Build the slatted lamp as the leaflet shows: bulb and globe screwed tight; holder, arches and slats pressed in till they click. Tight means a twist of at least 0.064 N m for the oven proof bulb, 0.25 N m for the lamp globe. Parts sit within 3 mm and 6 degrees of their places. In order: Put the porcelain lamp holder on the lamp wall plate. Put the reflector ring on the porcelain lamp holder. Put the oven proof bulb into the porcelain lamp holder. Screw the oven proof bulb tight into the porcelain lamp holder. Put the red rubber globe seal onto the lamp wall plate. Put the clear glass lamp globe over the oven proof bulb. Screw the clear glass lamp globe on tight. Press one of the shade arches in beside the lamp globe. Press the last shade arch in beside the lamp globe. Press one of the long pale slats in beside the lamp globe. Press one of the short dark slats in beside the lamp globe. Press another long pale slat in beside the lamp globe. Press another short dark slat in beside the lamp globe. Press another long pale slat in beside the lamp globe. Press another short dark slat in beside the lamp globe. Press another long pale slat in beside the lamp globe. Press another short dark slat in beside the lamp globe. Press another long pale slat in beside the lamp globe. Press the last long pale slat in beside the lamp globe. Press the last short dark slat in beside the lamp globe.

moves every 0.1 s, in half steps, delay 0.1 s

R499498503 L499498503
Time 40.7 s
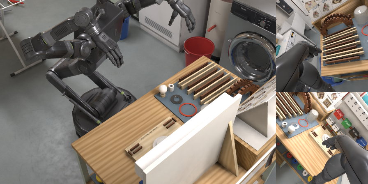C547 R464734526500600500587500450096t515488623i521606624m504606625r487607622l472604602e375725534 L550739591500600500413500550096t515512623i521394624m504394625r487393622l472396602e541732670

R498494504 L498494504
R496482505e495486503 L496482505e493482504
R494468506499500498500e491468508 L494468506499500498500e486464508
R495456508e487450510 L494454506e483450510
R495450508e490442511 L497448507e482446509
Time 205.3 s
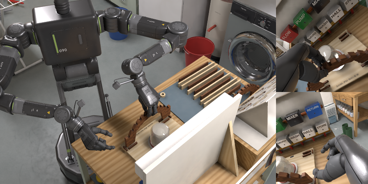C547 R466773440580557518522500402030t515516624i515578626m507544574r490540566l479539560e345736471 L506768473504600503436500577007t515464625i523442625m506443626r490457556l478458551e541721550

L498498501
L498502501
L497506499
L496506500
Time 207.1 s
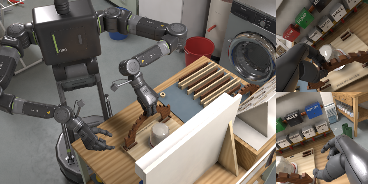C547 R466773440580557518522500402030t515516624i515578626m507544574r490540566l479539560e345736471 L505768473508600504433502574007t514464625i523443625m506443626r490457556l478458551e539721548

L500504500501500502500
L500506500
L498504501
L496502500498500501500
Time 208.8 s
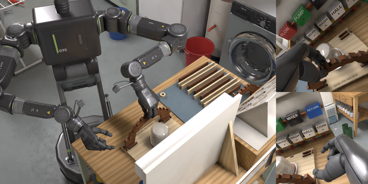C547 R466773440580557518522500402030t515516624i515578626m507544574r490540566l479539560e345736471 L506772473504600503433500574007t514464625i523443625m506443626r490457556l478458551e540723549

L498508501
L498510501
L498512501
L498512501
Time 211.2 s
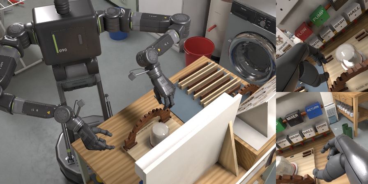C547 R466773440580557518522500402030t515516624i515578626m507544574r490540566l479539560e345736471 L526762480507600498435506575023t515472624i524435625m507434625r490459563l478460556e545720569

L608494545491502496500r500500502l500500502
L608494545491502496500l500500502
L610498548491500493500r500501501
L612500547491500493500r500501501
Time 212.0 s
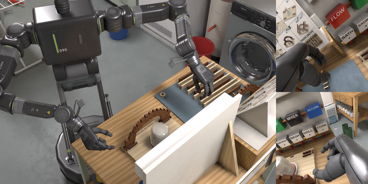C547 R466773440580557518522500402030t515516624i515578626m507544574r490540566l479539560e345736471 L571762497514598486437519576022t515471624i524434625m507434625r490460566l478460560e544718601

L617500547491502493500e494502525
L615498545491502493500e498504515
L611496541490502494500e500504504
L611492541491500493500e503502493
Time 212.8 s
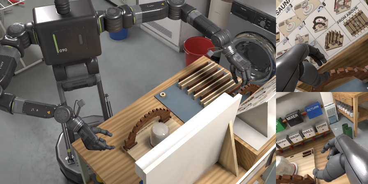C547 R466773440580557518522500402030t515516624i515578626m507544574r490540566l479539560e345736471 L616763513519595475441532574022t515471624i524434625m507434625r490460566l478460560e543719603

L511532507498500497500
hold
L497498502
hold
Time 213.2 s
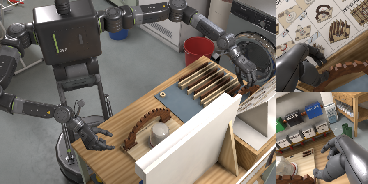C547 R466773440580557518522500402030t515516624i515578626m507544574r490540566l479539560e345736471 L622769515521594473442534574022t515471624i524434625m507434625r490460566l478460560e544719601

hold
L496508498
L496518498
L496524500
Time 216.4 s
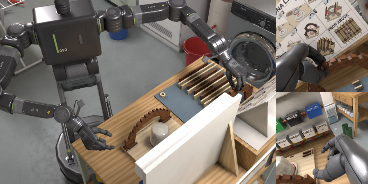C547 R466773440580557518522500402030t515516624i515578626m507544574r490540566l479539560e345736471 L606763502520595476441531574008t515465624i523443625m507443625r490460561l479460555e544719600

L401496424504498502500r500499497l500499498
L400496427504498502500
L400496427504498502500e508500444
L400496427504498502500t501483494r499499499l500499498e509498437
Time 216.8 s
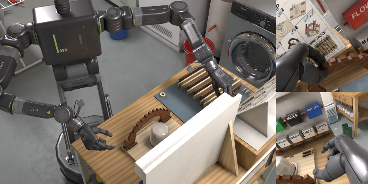C547 R466773440580557518522500402030t515516624i515578626m507544574r490540566l479539560e345736471 L587763487519596478439528574008t515465624i523443625m507443625r491459558l479459553e545720593

L404492425505500501500
L405494426505500501500
L406492428504498502500r500498499
L402494430503498501500
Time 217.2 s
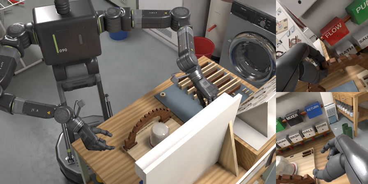C547 R466773440580557518522500402030t515516624i515578626m507544574r490540566l479539560e345736471 L568763472517597482438525574008t515465624i523443625m507443625r490458557l478458551e546720579

L402492433503498501500e488500414
L401490431504498502500e482498408
L404490429504498502500e476494405
L407496430505498501500e469498402
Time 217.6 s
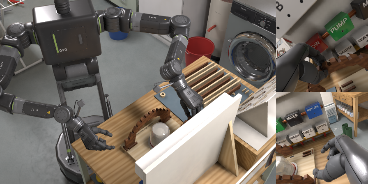C547 R466773440580557518522500402030t515516624i515578626m507544574r490540566l479539560e345736471 L549762458517597484436523574008t515465624i523443625m507443625r490457556l478458551e544721562

L411494432e464498405
L429504451503498501500e470504430
L461514477e482504462
L486520497500500500500e495510491
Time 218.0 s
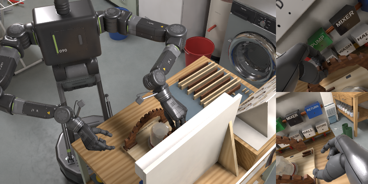C547 R466774440580557518522500402030t515516624i515578626m507544574r490540566l479539560e345736471 L533762445516598487435520574008t515465624i523443625m507443625r490457556l478458551e538721544

L498518504e499510498
L499508503
hold
hold
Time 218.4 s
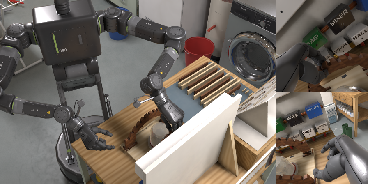C547 R466773440580557518522500402030t515516624i515578626m507544574r490540566l479539560e345736471 L531766445516598487435520574008t515465624i523443625m507443625r490457556l478458551e537722543

hold
hold
hold
hold
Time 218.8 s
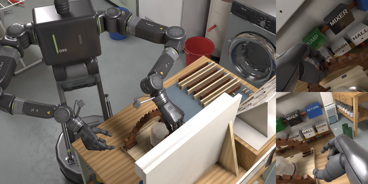C547 R466773440580557518522500402030t515516624i515578626m507544574r490540566l479539560e345736471 L531766444516598487435520574008t515465624i523443625m507443625r490457556l478458551e537722543

hold
L499498503
hold
hold
L497496502
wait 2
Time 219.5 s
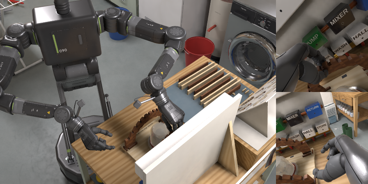C547 R466773440580557518522500402030t515516624i515578626m507544574r490540566l479539560e345736471 L532766445516598487435520574008t515465624i523443625m507443625r490457556l478458551e537722543

L497504499502498496500
L497510499503498493500
hold
L497502502
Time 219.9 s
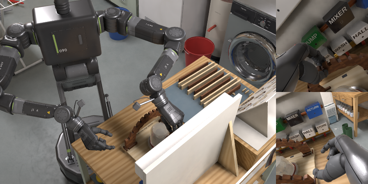C547 R466773440580557518522500402030t515516624i515578626m507544574r490540566l479539560e345736471 L532768444518598488435521573007t515465624i523443625m507443625r490457556l478458551e537722542

hold
hold
L497502502502500499500
L496506500
L496508500
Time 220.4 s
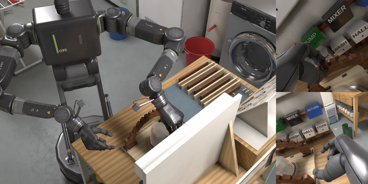C547 R466773440580557518522500402030t515516624i515578626m507544574r490540566l479539560e345736471 L531769445519598489435521574008t515465624i523443625m507443625r490457556l478458551e537723542

L496506500
L495504499
L495502499
hold
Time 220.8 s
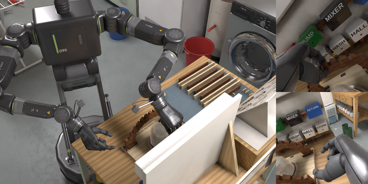C547 R466773440580557518522500402030t515516624i515578626m507544574r490540566l479539560e345736471 L531771444519598489435520574007t515465624i523443625m507443625r490457556l478458551e536724541

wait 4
L499498503498500501500
L499500503497500502500
L500500504
L500500504498500504500
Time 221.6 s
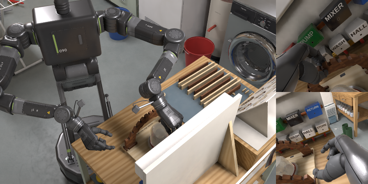C547 R466773440580557518522500402030t515516624i515578626m507544574r490540566l479539560e345736471 L531771444518598488435521573007t515465624i523443625m507443625r490457556l478458551e536724542

L500502504
L500504504
L500506504498500501500i499507497m499508496
L499508503
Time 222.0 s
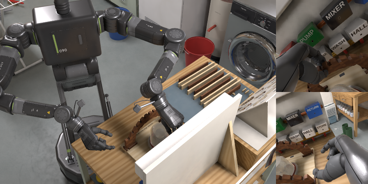C547 R466773440580557518522500402030t515516624i515578626m507544574r490540566l479539560e345736471 L532772444516598487435520573007t515465624i523443625m507443625r490457556l478458551e537725543

L498508504
L497508502
L498510501
L498512501
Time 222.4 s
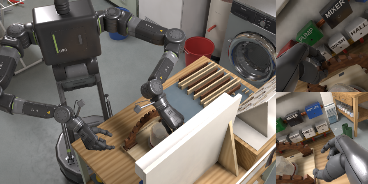C547 R466773440580557518522500402030t515516624i515578626m507544574r490540566l479539560e345736471 L532773445516598486435521573007t515465624i524443625m506443625r490457556l478458551e537725543

hold
hold
L498498501500500500500
hold
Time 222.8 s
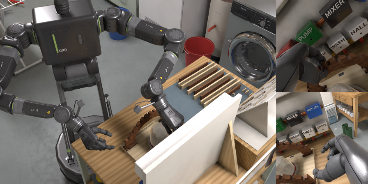C547 R466773440580557518522500402030t515516624i515578626m507544574r490540566l479539560e345736471 L532774445516598486435521573007t514465624i524443625m506443625r490457556l478458551e537726543

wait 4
L497498502t502488496i499505498m499506497
L497496502t501496499i500502499m500502499
L497494502t500501500i500499500m500499500
L498492501t500502500i500499500
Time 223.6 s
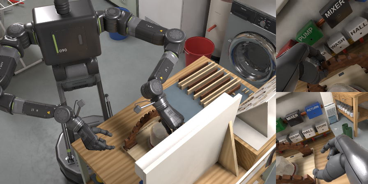C547 R466773440580557518522500402030t515516624i515578626m507544574r490540566l479539560e345736471 L532774445516598486435521573008t515465624i524442625m506442625r490457556l478458551e537726544

L497492499t500502500i500498500m500498500
L497488499t500502500i500498500m500498500
L497466502t500504500i500496500m500496500
L500444507t500503500
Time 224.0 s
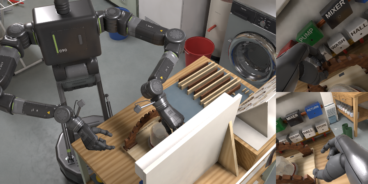C547 R466773440580557518522500402030t515516624i515578626m507544574r490540566l479539560e345736471 L532773445516598486435521573013t514468624i524440625m506440625r490457556l478458551e537725543

L509446539503500501500m500497500r500501502l500501501
L519468575i500499500r500500504l501502505
L532496600t501500500i500499500r500501504l500501504
L539510607501502502500r500502506l500501503
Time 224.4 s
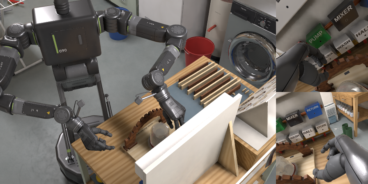C547 R466773440580557518522500402030t515516624i515578626m507544574r490540566l479539560e345736471 L534765451516598487435520573020t514471624i524437625m506436625r490457558l478460553e540722550

L540520609502502503500r500502505l500500502
L537522608503502505500r500501504
L533522611l500500502
L533520613502502503500r500500502
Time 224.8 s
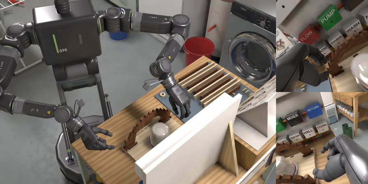C547 R466773440580557518522500402030t515516624i515578626m507544574r490540566l479539560e345736471 L541768472514598488435518574020t515471624i524436625m506436625r490459564l478460556e546723571

L535520614502502503500l500500502
L538520615502502503500
L534520612504502502500l501500501
L533518611504502502500l501500501e470478613
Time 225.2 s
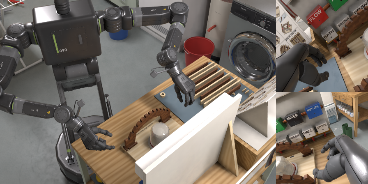C547 R466773440580557518522500402030t515516624i515578626m507544574r490540566l479539560e345736471 L549773494512599489436516575020t515471624i524436625m506436625r490459566l478460558e545720595

L533516611e460482612
L535512609502502503500l500501501
L535514609
L537516608502502503500
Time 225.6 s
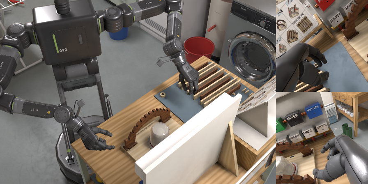C547 R466773440580557518522500402030t515516624i515578626m507544574r490540566l479539560e345736471 L556776516510599490436514576020t515471624i524436625m506436625r490460566l479461559e537716617

L536516611
L536514611502502503500e437466575
L533514611
L533516611502502503500
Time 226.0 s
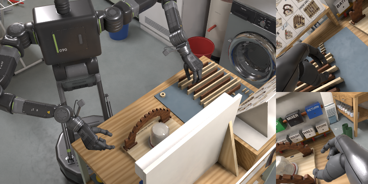C547 R466773440580557518522500402030t515516624i515578626m507544574r490540566l479539560e345736471 L563780538508599491437512577020t515471624i524436625m506436625r490460566l478461560e526710634

L535518609502502503500
L539522607502502503500e473426502
L540530598e484456500
L538538587503500501500e483512519
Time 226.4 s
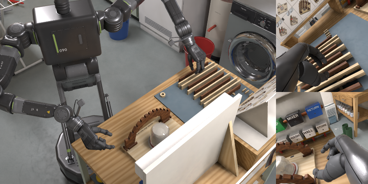C547 R466773440580557518522500402030t515516624i515578626m507544574r490540566l479539560e345736471 L570784560505600492438510578020t515471624i524436625m506436625r490460566l478461560e517698640

L524550560e493546520
L511556531e507544508
L501542509
hold
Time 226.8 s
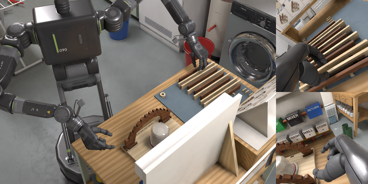C547 R466773440580557518522500402030t515516624i515578626m507544574r490540566l479539560e345736471 L576793573505600493438509578020t515471624i524436625m506436625r490460566l478461560e515702642

hold
hold
hold
hold
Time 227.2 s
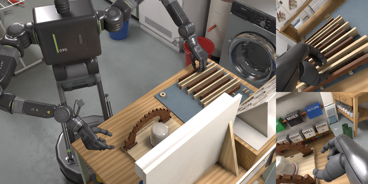C547 R466773440580557518522500402030t515516624i515578626m507544574r490540566l479539560e345736471 L576795573505600493438509578020t515471624i524436625m506436625r490460566l478461560e516703642

hold
L500500496
hold
hold
hold
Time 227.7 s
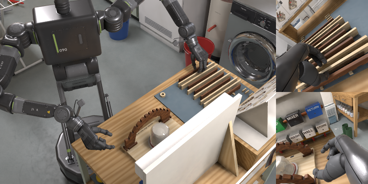C547 R466773440580557518522500402030t515516624i515578626m507544574r490540566l479539560e345736471 L576796573505600493438509578020t515471624i524436625m506436625r490460566l478461560e517703641

L497506495t500496500i500504500m500505500
L497512495t500495500
L497518495t500499500i499500500m500501500
L498518497t500495499i499502500m500502499r500500499l500500499
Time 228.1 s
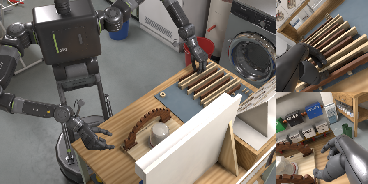C547 R466773440580557518522500402030t515516624i515578626m507544574r490540566l479539560e345736471 L576798572505600493438508578013t515467624i524439625m506440625r490460566l478461560e518703640

L496512498t500499500i500502500m500501500r500501500l501500500
L496504498t500496499i500503499m500503499r500500499l500500499
Lt501490497i499505498m500505498r500500497l501499498
Lt501486496i499506498m500506498l501500497
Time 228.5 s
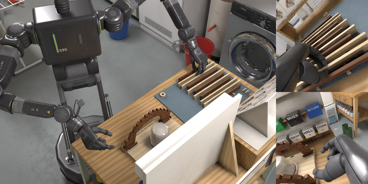C547 R466773440580557518522500402030t515516624i515578626m507544574r490540566l479539560e345736471 L576800572505600493438509578007t515464624i523441625m506442624r490460566l479461559e519703639

Lt501492497i500504499m500505498r500500497l501499497
Lt500497499i500501500m500502499r500500499l500500499
L496500498t500501500i500499500m499500500r500500502l500500502
L496504498t500502500m500499500r500500502l500500502
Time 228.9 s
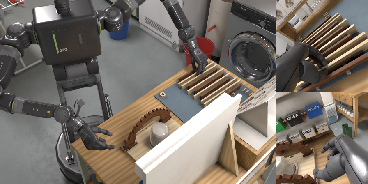C547 R466773440580557518522500402030t515516624i515578626m507544574r490540566l479539560e345736471 L576800572505600493438509578005t516462623i523442625m507443624r490460563l479461556e520703639

L498508497i500499500m500499500
L498510497i500499500
L498510497i499500500
Li500501500m500497502
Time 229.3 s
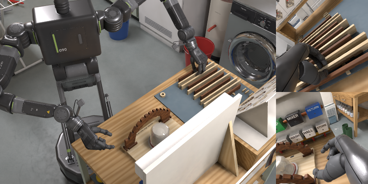C547 R466773440580557518522500402030t515516624i515578626m507544574r490540566l479539560e345736471 L575800572506600493438509578007t515464623i523441624m506444623r490460564l479461558e520703638

Lm500496502
Lm500495502
Lt500503501i501500501m500494503r500500502l500500502
Li500502501m500495503
Li500503501
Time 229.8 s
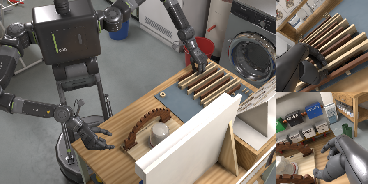C547 R466773440580557518522500402030t515516624i515578626m507544574r490540566l479539560e346736471 L575800572506600492438510578007t515465623i523442625m506444623r490460565l479461558e521702638

Li500505500
Li500506500
Lt500497500i500502499m500497502
Lt501490497i499504497m500500501r500500497l500500498
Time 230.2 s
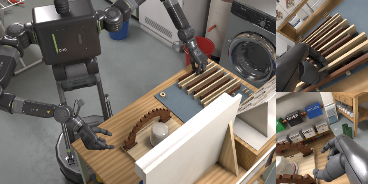C547 R466773440580557518522500402030t515516624i515578626m507544574r490540566l479539560e346736471 L576800571506600492438510578006t515466624i524445626m506444623r490460566l479461560e521702638

Lt502483494i498507496m500503499
Lt502483494i498508496r500500497l501500497
Li498509497r500500497
L499486498r500500497l501499498
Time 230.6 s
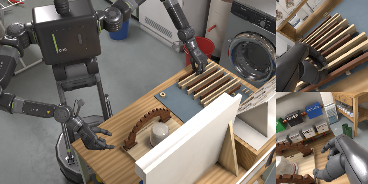C547 R466773440580557518522500402030t515516624i515578626m507544574r490540566l479539560e345736471 L576800572506600492438510578003t515464623i524445625m506445622r490460563l479461558e521702637

L502456499r500500497l500500498
L497430479501508502500m500504499r500500497l500500498
L486424453501522502500
L477440426500532500500t502486495m500506497r500499497l500499498
